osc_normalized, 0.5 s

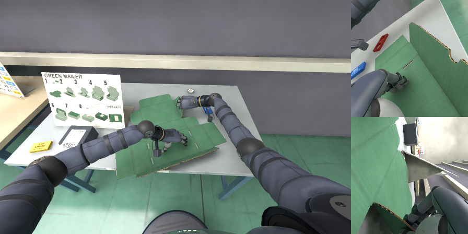R 708 -144 57, 68 32 -67, -21 95 25, 0, tips 15 35 124, 22 48 125, 5 47 123, -12 47 122, -28 49 109. L 459 -68 13, 2 -6 -100, -15 99 -6, 96, tips 15 19 119, 21 -106 124, 4 -106 125, -13 -107 122, -28 -105 102. Base. Head -10 48. Camera 126 -12 623, 66 -12 -74, -17 -98 0

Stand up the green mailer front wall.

[-0.154, 0.011, 0.237, -0.211, -0.154, -0.005, 1.00, 0.000, 0.000, 0.000, 0.000, 0.000, 0.000, 0.000, 0.000, 0.000, 0.000, 0.000, 0.000, 0.000, 0.000, 0.000, 0.000, 0.000, 0.000, 0.000, 0.000, 0.000, -0.97, 0.000, 0.000, 0.000, 0.000, 0.000, 0.000, 0.000, 0.000, 0.000, 0.000, 0.000, 0.000, 0.000, 0.000, 0.000, 0.000, 0.000, 0.000, 0.000, 0.000]
